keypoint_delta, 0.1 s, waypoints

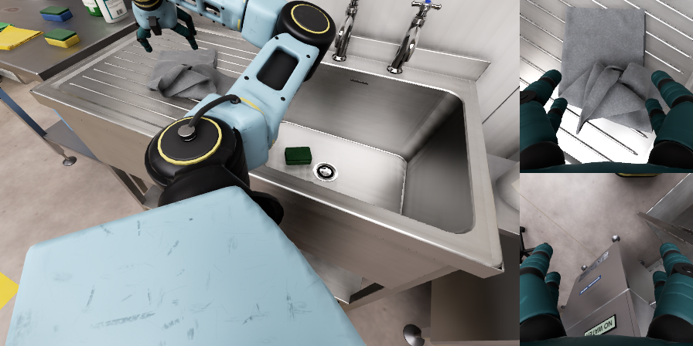R 427 268 -177, 0 100 0, -34 0 94, 112, tips 19 -66 131, 19 66 131, -19 66 131, -19 -66 131. L -225 267 616, -7 82 57, 99 0 11, 97, tips 19 56 131, 19 -57 132, -19 -56 132, -19 57 132. Camera 1302, 0 80 59, 100 0 0

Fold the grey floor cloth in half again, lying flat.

R500500501500500499500500499t500500500i500500500m500500500r500500500 L490509488487501498512501499t500493501i500511501m500511501r500489501
